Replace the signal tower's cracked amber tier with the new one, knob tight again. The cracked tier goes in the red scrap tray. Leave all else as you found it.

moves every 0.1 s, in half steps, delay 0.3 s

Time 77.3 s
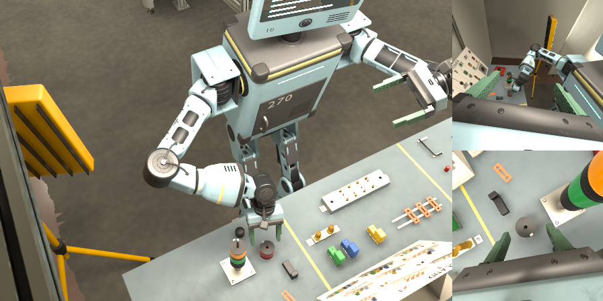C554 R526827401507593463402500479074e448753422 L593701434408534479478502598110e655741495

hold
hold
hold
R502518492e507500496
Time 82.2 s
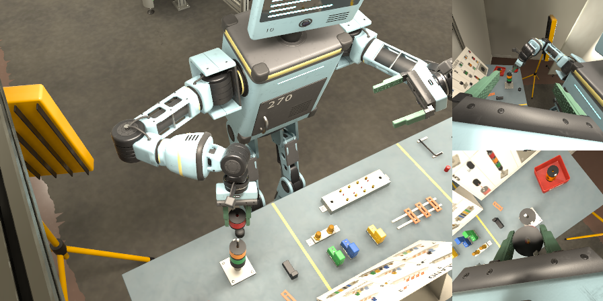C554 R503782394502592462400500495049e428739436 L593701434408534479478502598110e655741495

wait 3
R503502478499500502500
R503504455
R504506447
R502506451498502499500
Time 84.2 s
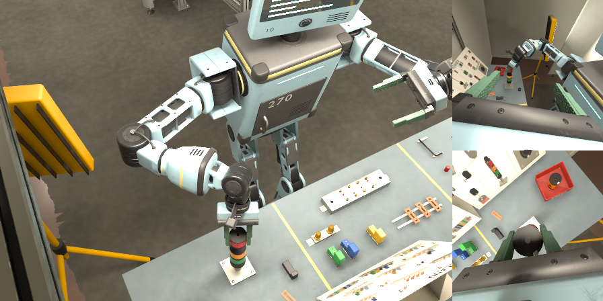C554 R503788382501592461400500497049e431740433 L593701434408534479478502598110e655741495

R500528500
R499520502
R500516500
hold
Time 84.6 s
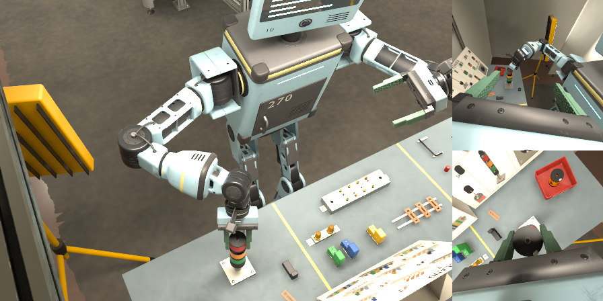C554 R503795381501592461400500497049e431742433 L593701434408534479478502598110e655741495

R500506500
hold
hold
R500506500500500500517
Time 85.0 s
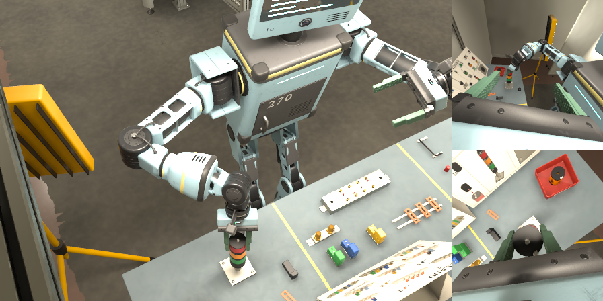C554 R503797382501592461400500497049e431742433 L593701434408534479478502598110e655741495

hold
hold
hold
R499498502
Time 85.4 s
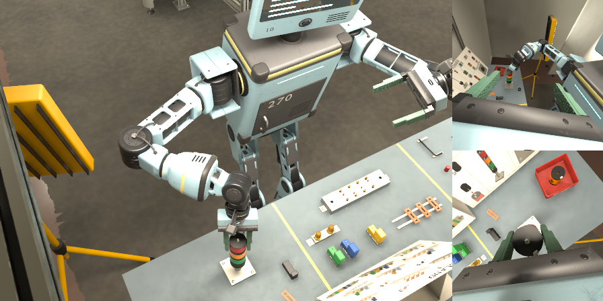C554 R503798382501592461400500497059e431743433 L593701434408534479478502598110e655741495

R498498512
R499496525
R499494539
R499496550501494502503
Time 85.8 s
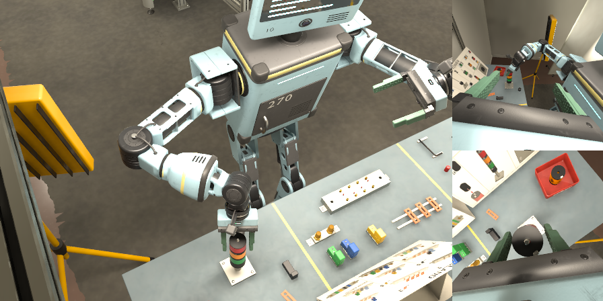C554 R503798382501592461400500497066e431743433 L593701434408534479478502598110e655741495

R502514563511468514500
R503536572520438525493
R503554566522424525500
R505564558523420522494e506504495
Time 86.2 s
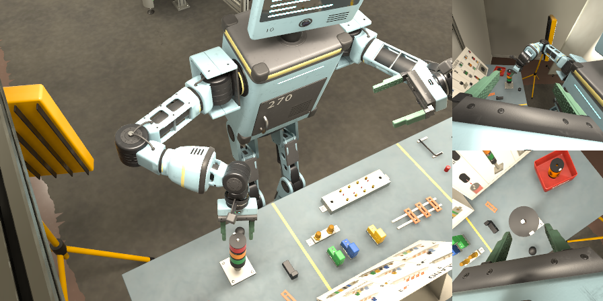C554 R503797392501592462400498492069e429743435 L593701434408534479478502598110e655741495

R505574552523420520500
R506574543523420515497
R503576539524420511500
R504574535522424509500
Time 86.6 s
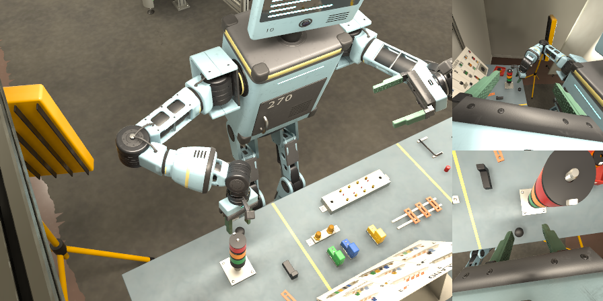C554 R504810406501598479423487437058e429744435 L593701434408534479478502598110e655741495

R504558528517440505500
R503536518512460502500
R500520508506478500500
hold
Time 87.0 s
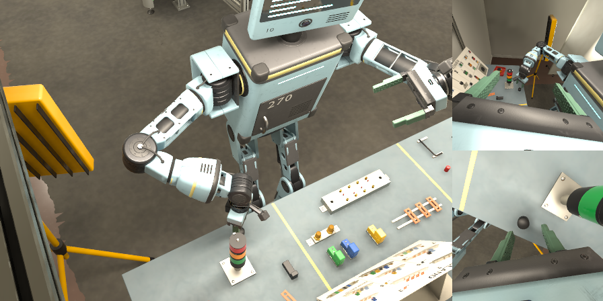C554 R505826414499600496472496404055e432748432 L593701434408534479478502598110e655741495

R500500500
R500500500500500500500
hold
hold
R500526500500500500503e508502494
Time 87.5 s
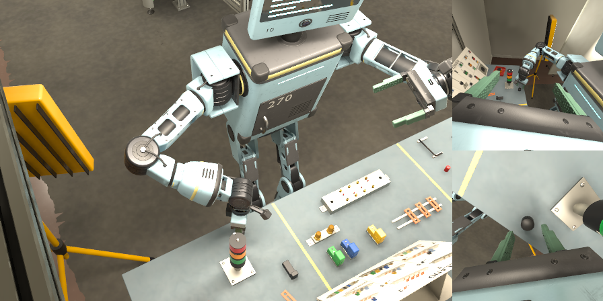C554 R505830416500600500486500401055e434750431 L593701434408534479478502598110e655741495

R500552500500500500494e514510489
R500556500e513516491
R500546500e508514494
R500524500
hold
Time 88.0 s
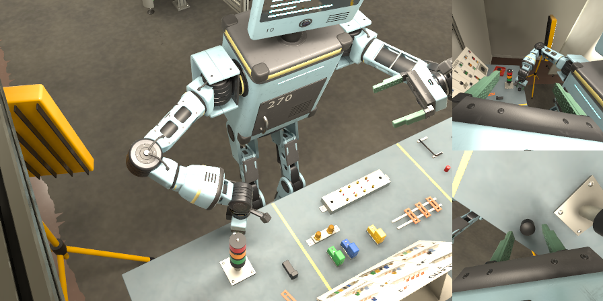C554 R505837416500600500486500401050e436751429 L593701434408534479478502598110e655741495

hold
R501498498500500500460
R500500500500500500460
R500500500500500500460
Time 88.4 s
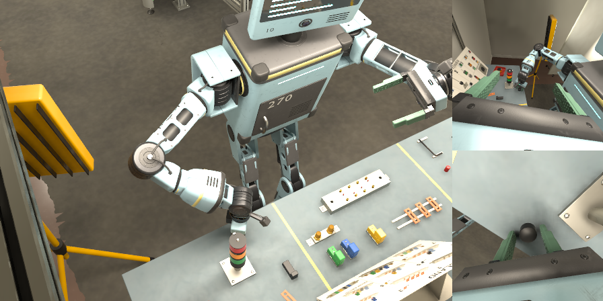C554 R505842416500600500486500401049e437753428 L593701434408534479478502598110e655741495

R500500500500500500467
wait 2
R500472500
R500446500
R500440500
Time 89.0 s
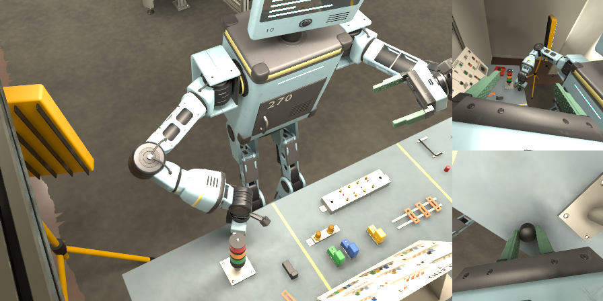C554 R505842416500600500486500401032e437753428 L593701434408534479478502598110e655741495

R499452502
R500474500
hold
R500500500
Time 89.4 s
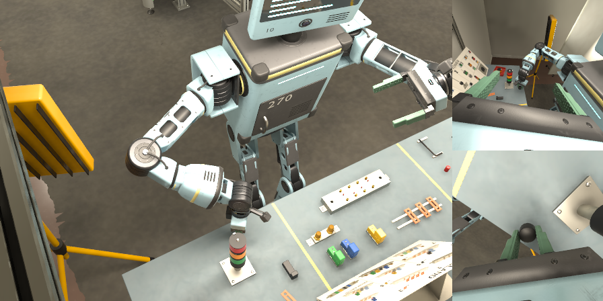C554 R505833416500600500486500401032e434750430 L593701434408534479478502598110e655741495

hold
R501494498500496500500
R504472493500476500500
R506446487500452500500
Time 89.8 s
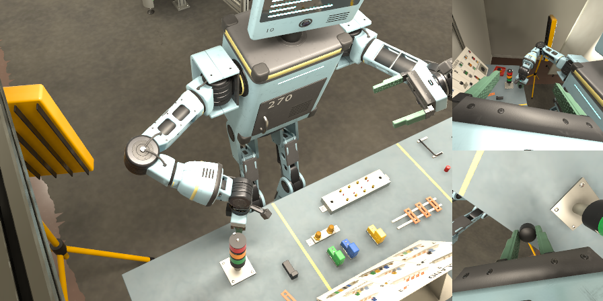C554 R505829416499600500486500401032e434749431 L593701434408534479478502598110e655741495

R508422480500430500500
R509408476500418500500e502466499
R511402472502412501500e507462496
R512402468502410501500
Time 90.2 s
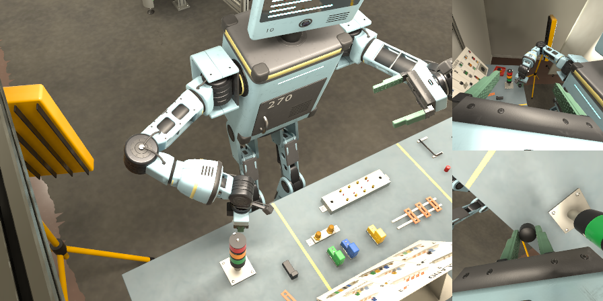C554 R506823414500600500505500400032e433747431 L593701434408534479478502598110e655741495

R511404464500412500500
R509408457500412500500
R506414445500410500500
R501428435500410500500e525474487
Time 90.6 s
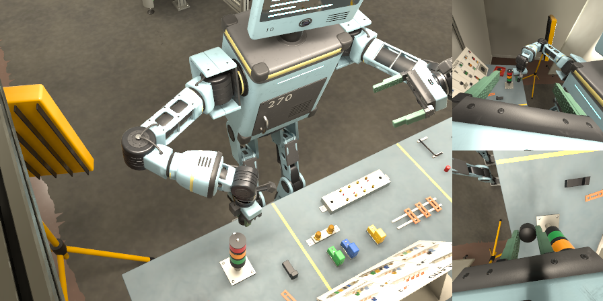C554 R508802408500600500565500424032e434740430 L593701434408534479479502598110e655740495

R492458422500414500500e522478488
R484484416500420500500e523492486
R481502425498432501500
R484510443498448501500
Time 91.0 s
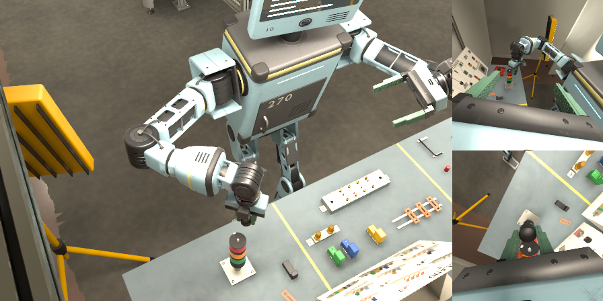C554 R509783396500600500598500482032e439735428 L593701434408534479478502598110e655741495

R491510468498470499500
R497504489498488499500
hold
hold
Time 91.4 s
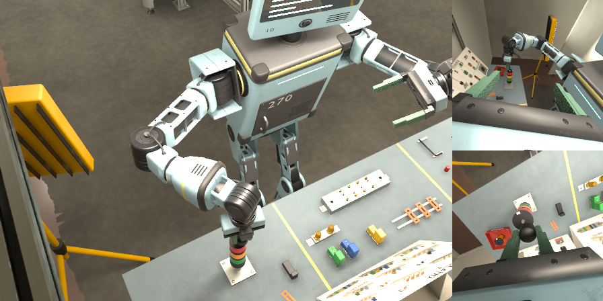C554 R505782381500600501595500532032e443734425 L593701434408534479478502598110e655741495

hold
hold
hold
hold
hold
